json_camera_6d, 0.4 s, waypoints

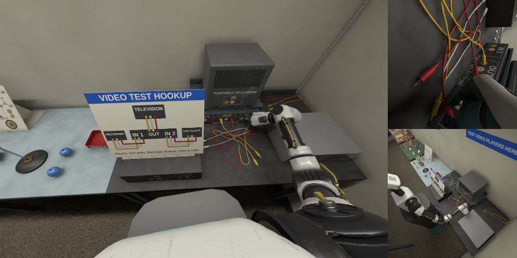R 374 -51 809, 15 -13 98, -96 20 17, 2, tips 15 35 124, 16 60 126, 7 43 74, -10 40 66, -21 39 59. Base. Head -9 52. Camera 661, 0 -60 -80
{"arm": {"position": [0.374, -0.051, 0.809], "rotation": [0.216, 0.971, 0.097, -0.965, 0.198, 0.172], "gripper": 0.002, "thumb": [0.015, 0.035, 0.124], "index": [0.016, 0.060, 0.126], "middle": [0.007, 0.043, 0.074], "ring": [-0.010, 0.040, 0.066], "little": [-0.021, 0.039, 0.059]}, "base": [0.000, 0.000, 0.000], "head": [-0.151, 0.900]}

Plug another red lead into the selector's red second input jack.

{"arm": {"position": [0.374, -0.051, 0.809], "rotation": [0.216, 0.971, 0.097, -0.965, 0.198, 0.172], "gripper": 0.000, "thumb": [0.016, 0.047, 0.120], "index": [0.018, 0.044, 0.121], "middle": [0.007, 0.043, 0.071], "ring": [-0.010, 0.040, 0.063], "little": [-0.021, 0.039, 0.056]}, "base": [0.000, 0.000, 0.000], "head": [-0.151, 0.900]}
